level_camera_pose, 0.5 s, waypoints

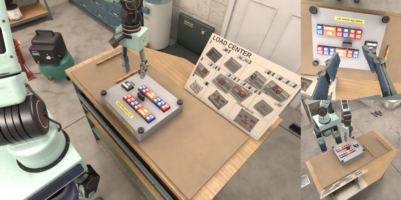R -67 536 625, -1 100 0, -89 -1 45, 60. Base. Camera 774, -1 75 66, 100 1 0
R483634406499600500411499545060 B500500500

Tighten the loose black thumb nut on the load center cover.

R503627403500600500411500545060
